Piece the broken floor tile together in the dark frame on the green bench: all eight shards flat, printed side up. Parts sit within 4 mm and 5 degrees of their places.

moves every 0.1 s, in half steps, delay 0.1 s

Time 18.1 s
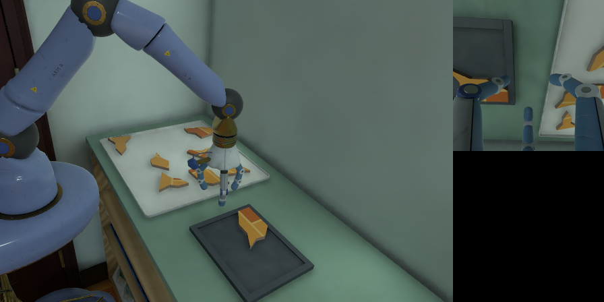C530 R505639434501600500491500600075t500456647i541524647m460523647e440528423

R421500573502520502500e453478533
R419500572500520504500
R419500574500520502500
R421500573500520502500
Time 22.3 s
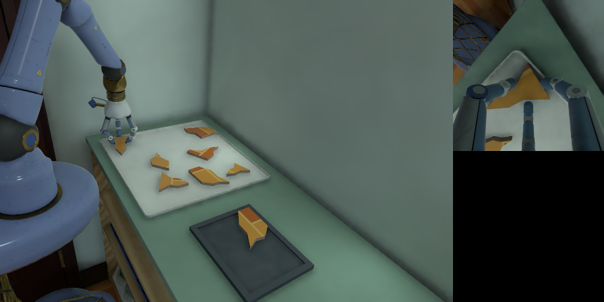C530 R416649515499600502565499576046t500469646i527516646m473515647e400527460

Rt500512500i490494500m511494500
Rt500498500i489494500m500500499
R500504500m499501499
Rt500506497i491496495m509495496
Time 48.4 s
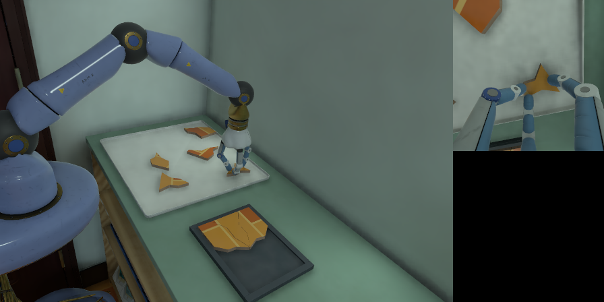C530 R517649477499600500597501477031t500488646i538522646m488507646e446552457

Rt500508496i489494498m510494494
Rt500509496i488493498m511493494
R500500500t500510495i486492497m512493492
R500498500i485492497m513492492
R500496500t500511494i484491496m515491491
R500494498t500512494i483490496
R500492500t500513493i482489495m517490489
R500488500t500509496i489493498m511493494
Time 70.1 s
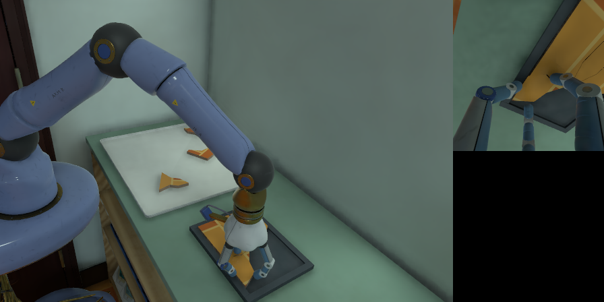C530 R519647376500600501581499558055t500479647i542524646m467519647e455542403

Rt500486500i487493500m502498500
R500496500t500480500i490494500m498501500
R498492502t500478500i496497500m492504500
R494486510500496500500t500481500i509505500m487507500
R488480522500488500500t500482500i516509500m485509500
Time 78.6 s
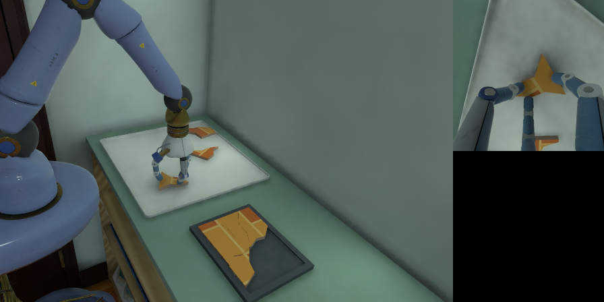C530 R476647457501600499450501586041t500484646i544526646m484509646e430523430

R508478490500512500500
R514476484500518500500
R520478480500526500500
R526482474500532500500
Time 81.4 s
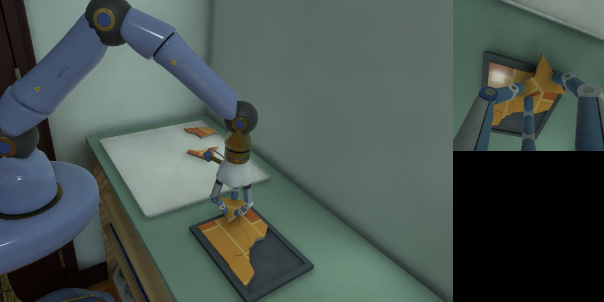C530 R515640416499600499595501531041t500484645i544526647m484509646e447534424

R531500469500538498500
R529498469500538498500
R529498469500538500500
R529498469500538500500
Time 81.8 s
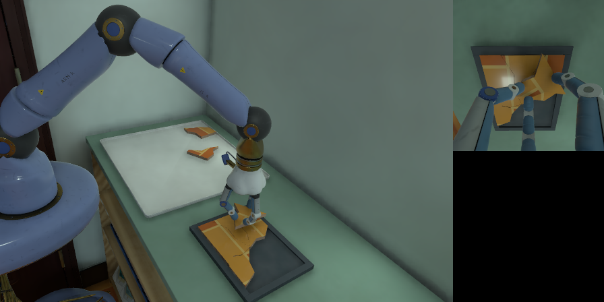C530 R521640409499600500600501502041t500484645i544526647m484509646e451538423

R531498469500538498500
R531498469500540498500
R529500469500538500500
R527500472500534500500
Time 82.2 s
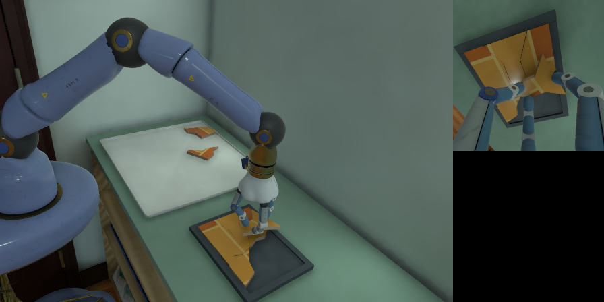C530 R528640403499600500596501473041t500484645i544526647m484509646e456544421

R522500476500528498500
R516502482500522498500
R512506488500516498500
R508512492500508500500
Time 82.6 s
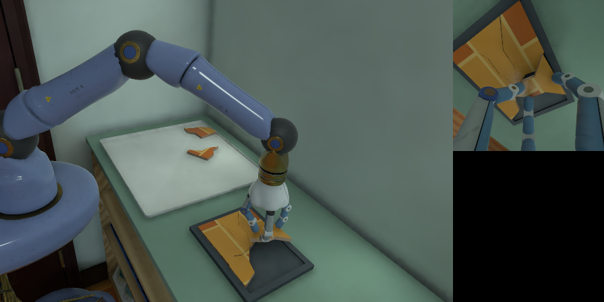C530 R532640398499600500588501453041t500484645i544526647m484509646e460549419

R504514496500504500500
R500512498
R498510500
hold
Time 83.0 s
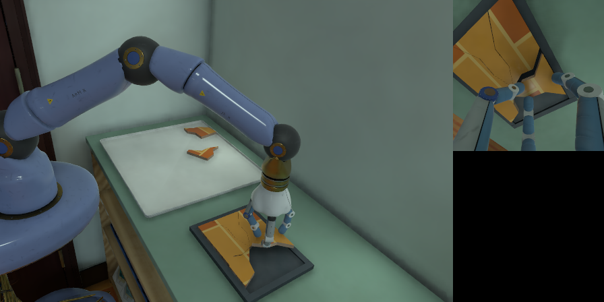C530 R534643397499600500586501449041t500484645i544526647m484509646e461551419

hold
hold
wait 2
R500502500500500498500
R500506500
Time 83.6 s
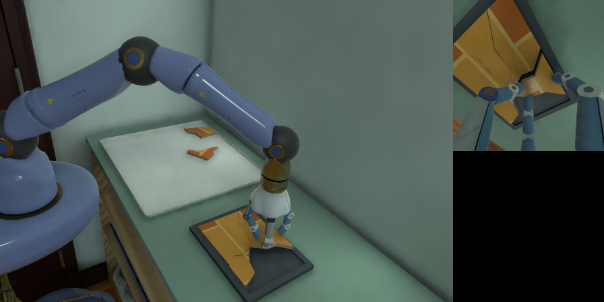C530 R533644397499600500586501449041t500484645i544526647m484509646e461551419

R500510500
R500512500
R500510500
R500508502
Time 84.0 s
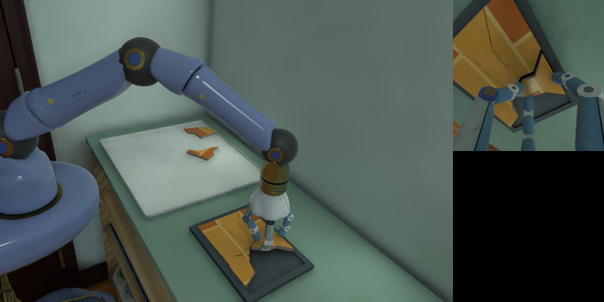C530 R534646397500600500586500449041t500484645i544526647m484509646e462552419

R498506506
R498504508
R498500508
Re498500512
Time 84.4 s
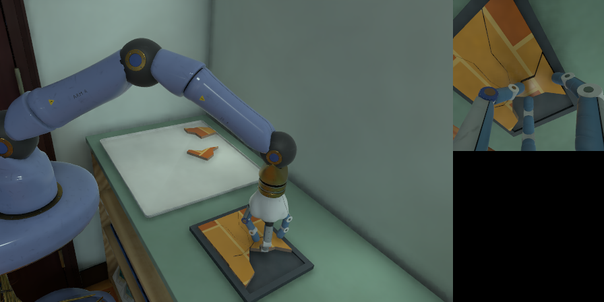C530 R533647398500600500586500449041t500484645i544526647m484509646e462552420

R500498502
R500500502
hold
hold
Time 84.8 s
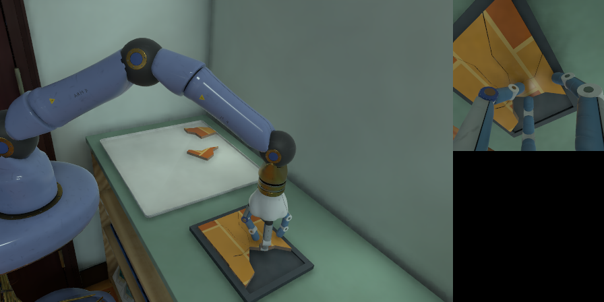C530 R533647398500600500586500449041t500484645i544526647m484509646e462552421

Rt500493500i508505500m496502499
Rt500495498i510506499
hold
Rt500495501i505503500m494504501
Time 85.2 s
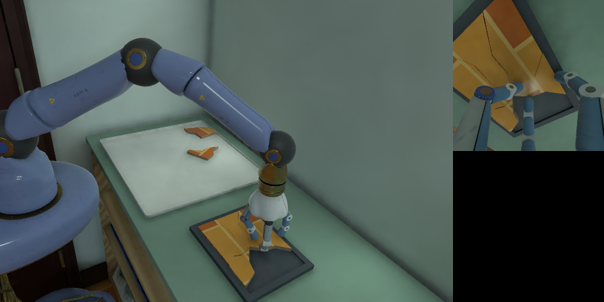C530 R533647398500600500586500449050t500480644i551530646m482510645e462552421

Ri499499500
Rt500497502m497502501
Ri497498500
Rt500499503
hold
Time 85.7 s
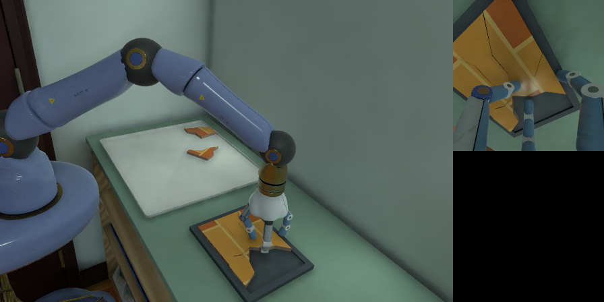C530 R533647398500600500586500449057t500476645i551530646m477513646e462552421

Rt500499503
Rt500497502
Rt500496501
Rt500495499
R500500500t500495498
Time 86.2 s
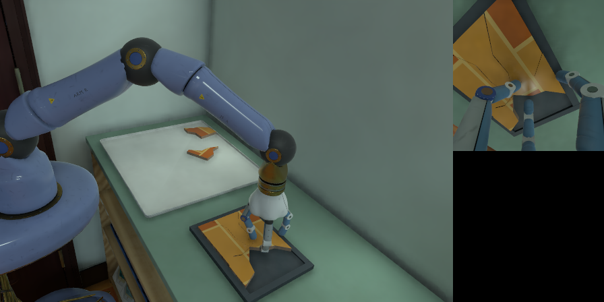C530 R533647398500600500586500449056t500477648i551529646m477513646e462552421

R498496504t500495498
R494486516t500499499
R487478532500502498500t500502500
R479474554500506500500t500503501
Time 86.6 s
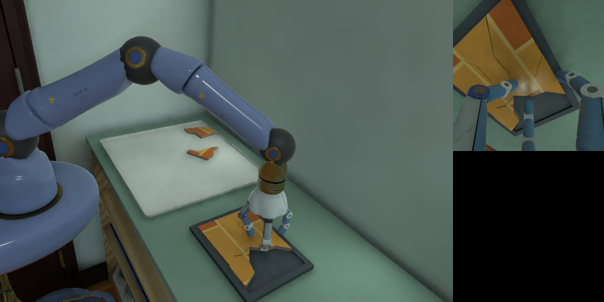C530 R533646400500600500586500449059t500472645i550529646m477513646e461551422

R475472572500508500500t500503501
R468474589500508502500
R462480599500510502500
R458490605500510502500
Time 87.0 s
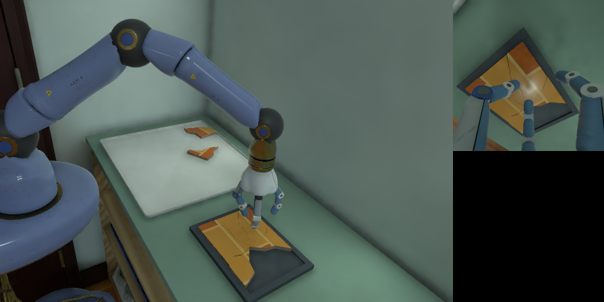C530 R528640414501600500584500445057t500475647i550529646m477513646e454544430

R460496605500510500500
R460498605500512502500
R460498605500512502500
R460500605500510502500
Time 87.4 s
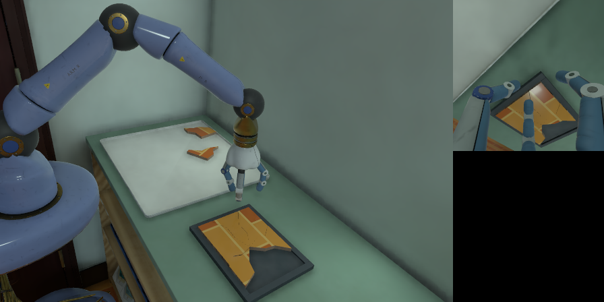C530 R519639437500600500579500438057t500475647i550529646m477513646e446539441

R460500605502510500500
R460500605502510500500
R460500603500510502500
R460502603500510502500
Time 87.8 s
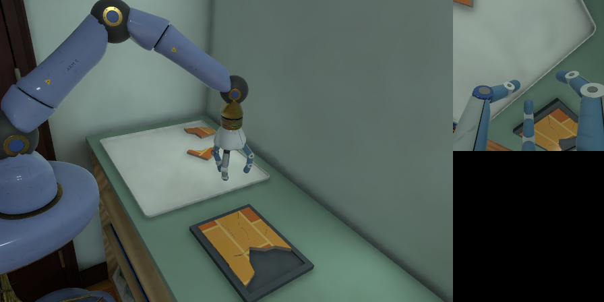C530 R510639459500600500574500432057t500475647i550529646m477513646e438538451

R462502603502510500500
R460500603502512500500e469516547
R460500603500512500500
R464500593500510500500
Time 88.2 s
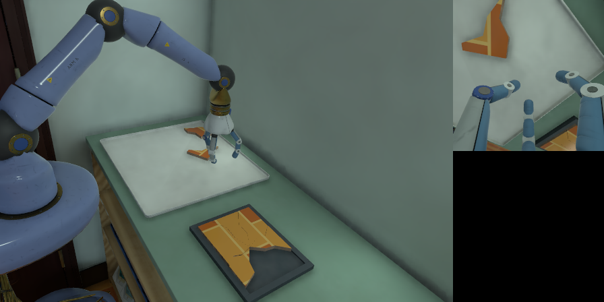C530 R502639482500600500568501427057t500475647i550529646m477513646e432541460

R471502577500506502500
R479510560502504500500
R483518542502504500500
R490518524
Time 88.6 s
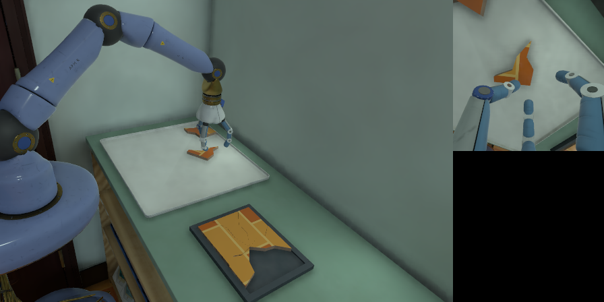C530 R496640499499600500564500423057t500475647i550529646m477513646e428545468

R496516512
R498512506
R500508502
hold
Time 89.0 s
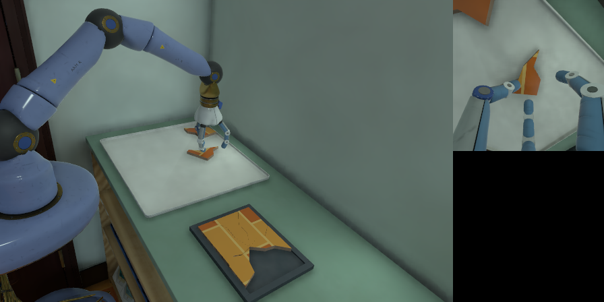C530 R494644503499600501563501422057t500475647i550529646m477513646e428547470

hold
R500500498
hold
Rt500488500i481489500m491505500
R502502500t500484500i485491500m488507500
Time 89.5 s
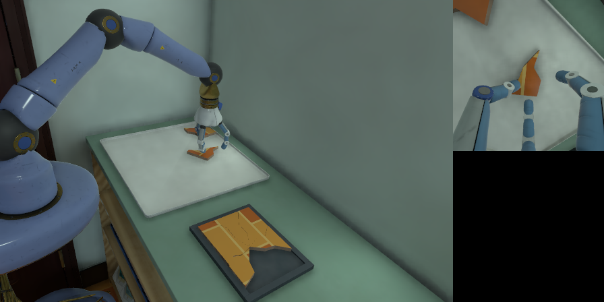C530 R494644502499600501563501422057t500475647i550529646m477513646e428547470

R502506498i488493500
R502510498500502500500m494503500
R500514498
R500516498
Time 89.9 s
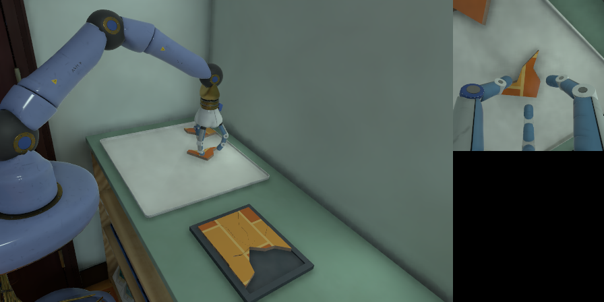C530 R494646502499600501562501422064t500460647i536521646m466520646e428548470

R500516498
R502512500
R502508500
R500502500
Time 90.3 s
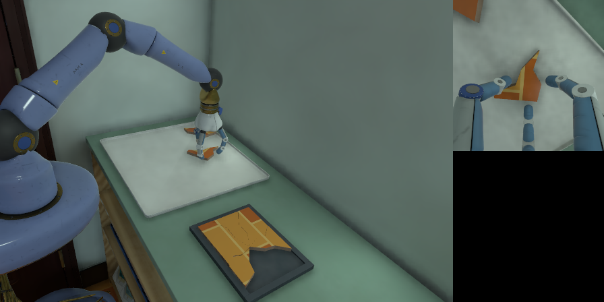C530 R494649502499600501562501422065t500460647i535520646m465520646e429550471

hold
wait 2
Rt500506500i495497500m504498500
R498500500t500511500i490494500m509495500
Rt500512500i490494500m510494500
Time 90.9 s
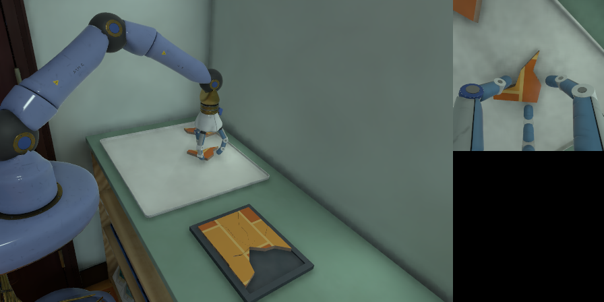C530 R495649502499600501562501422063t500461647i535520646m466520646e429550471

Rt500512500i490494500m510494500
Rt500512500i490494500m501500500
Rt500503498i496498498m504498498
Rt500504497i493496496m507496497
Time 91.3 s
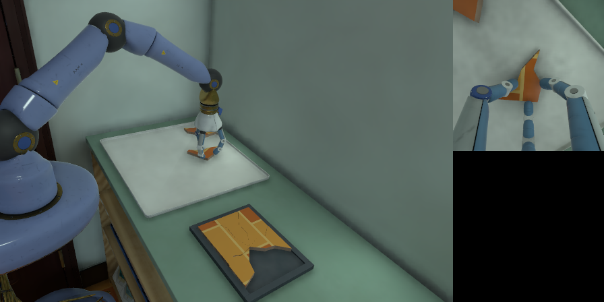C530 R494649502499600501562501422043t500472648i526515648m473516647e429549471

Rt500505497i492494496m510494497
Rt500507499i491495498m510494498
Rt500507498i490495497m511494497
Rt500508498i489494496m512493496
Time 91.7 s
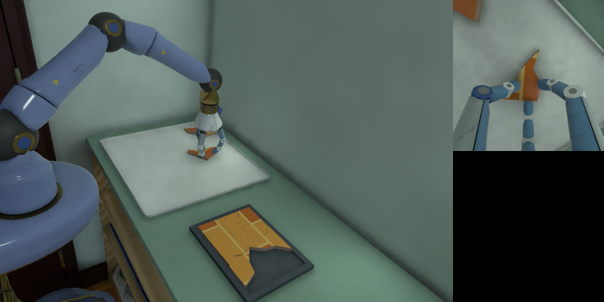C530 R494649502499600501562501422036t500476646i523513646m476514646e429549470

Rt500508497i488493495m513493495
Rt500509497i486493495m514492495
Rt500510496i485492494m515491494
Rt500511495i484492493m516491493
Rt500512495i483491492m517490492
R500502500t500513495i482490492m518490492
Rt500514494i481490491m520489491
R500500500t500515494i480489490
R498498500
R498496500
R500492500
R500486500
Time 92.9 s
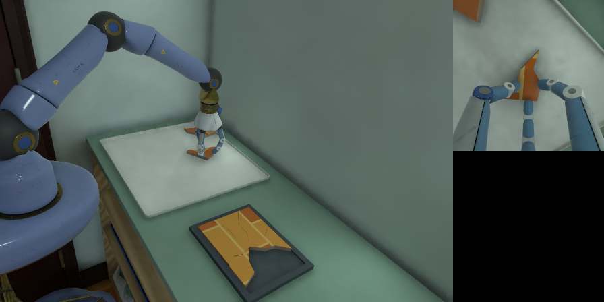C530 R494648502499600501562501422036t500476646i523513647m476514646e429549470

R504482492500498500500
R508478476500494500500
R513476458500490500500
R517476440500486500500
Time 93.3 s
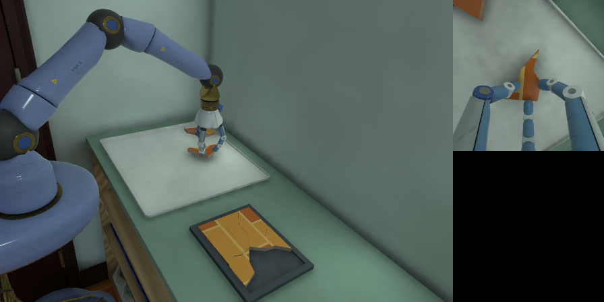C530 R495645500499600501564501423036t500476646i523513647m476514646e429547469

R523480422500480500500
R532484407500478500500
R534490401500476502500
R532494399498474502500
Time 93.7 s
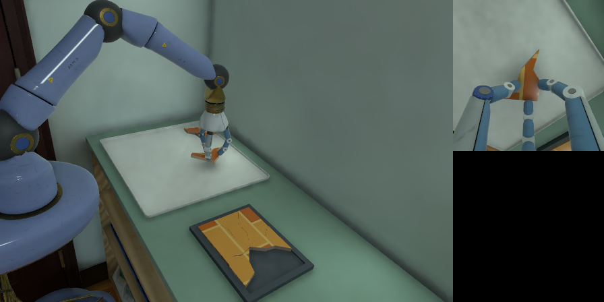C530 R500641484499600501573501432036t500476646i523513647m476514646e431541461

R532498397498474500500
R534498395500476500500
R534498395500476500500
R534498397500476500500
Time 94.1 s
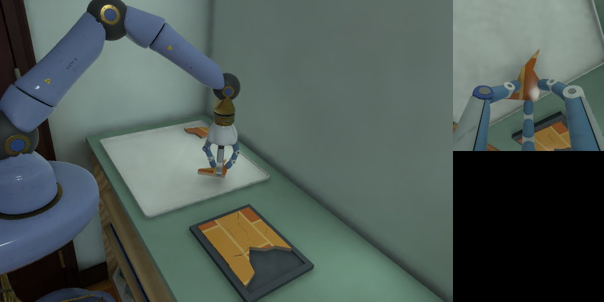C530 R507640462499600501585501447036t500476646i523513647m476514646e437537450

R532498399498476500500e527500460
R534498399498474500500e529504461
R534498399500474500500e531506453
R534498397500476500500
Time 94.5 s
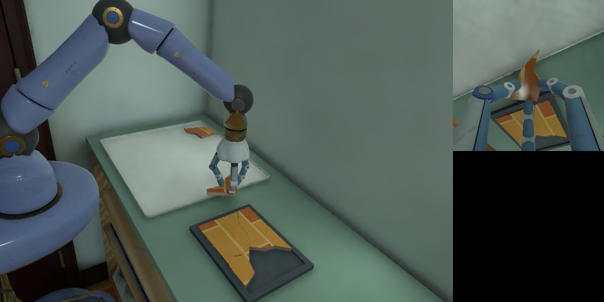C530 R514640440499600500593501464036t500476646i523513647m476514646e444537441

R534498397500476500500
R534500397500476500500
R532500397500476498500
R532500397498476498500
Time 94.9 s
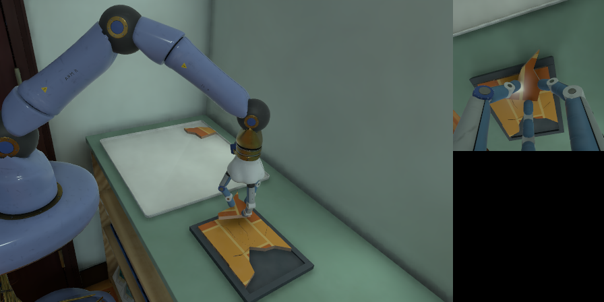C530 R521640418498600500598502482036t500476646i523513647m476514646e451539429

R532500397498474500500
R534500399500474500500
R532500403500476498500
R528500415500480498500
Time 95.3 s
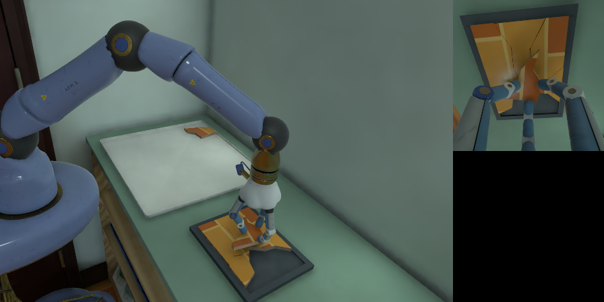C530 R528640395498600500600502501036t500476646i523513647m476514646e457545416

R521502432498484498500
R515506448498488500500
R511510466500492500500
R506512482
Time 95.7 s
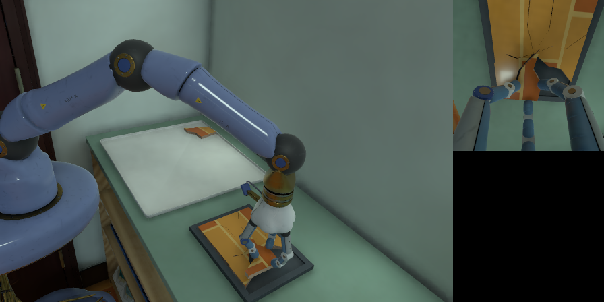C530 R533641380499600499599501514036t500476646i523513647m476514646e462551407

R502512494
R500510498
R500508500
hold
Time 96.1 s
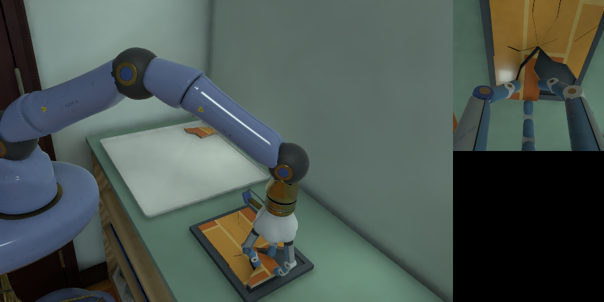C530 R534643378499600500599501515036t500476646i523513647m476514646e463553405

hold
hold
R500500498
R500502498500498498500
R500506500
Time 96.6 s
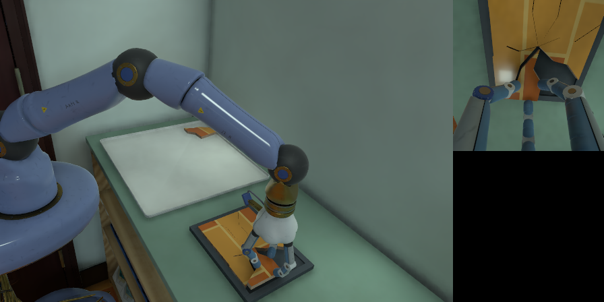C530 R534644377499600500599501515036t500476646i523513647m476514646e463553405

R498508500
R498506500
R498504502
R498502502
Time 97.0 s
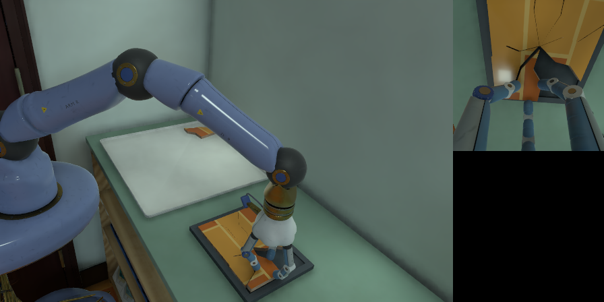C530 R534646377500600500599500516036t500476646i523513647m476514646e463553405

hold
R498498500
hold
hold
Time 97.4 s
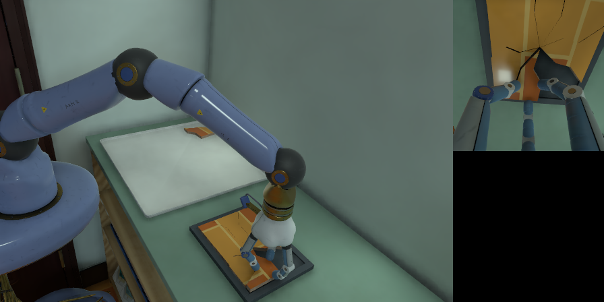C530 R534646378500600500599500516036t500476646i523513647m476514646e463553405

hold
R500500500498500502500
hold
R502504502
R500506500
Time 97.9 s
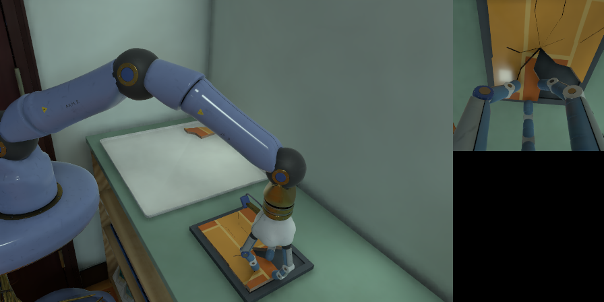C530 R534646378499600499599501516036t500476646i523513647m476514646e463553405

hold
R498502498
hold
R500502498
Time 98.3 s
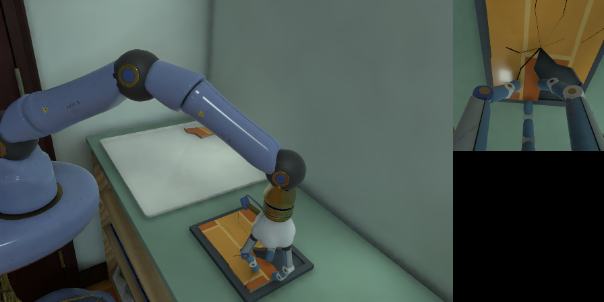C530 R533647378499600499599501516036t500476646i523513647m476514646e463554405

hold
hold
Rt500496500i499500499m501499499
Rt500493499i505503499m495503499
Rt500495498i504502499m496503499
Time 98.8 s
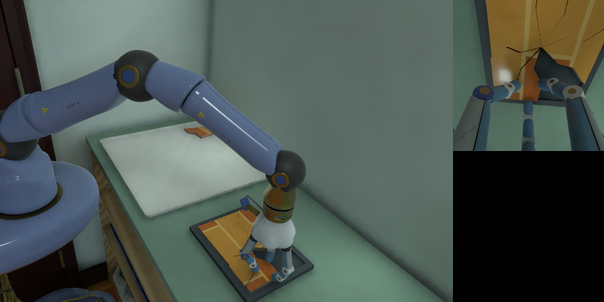C530 R534647377499600499599501516036t500476646i523513646m476513646e463554405

Rt500492500i505503500m495504500
Rt500496501i505503501m495503501
Rt500498502i503502501m497502501
hold
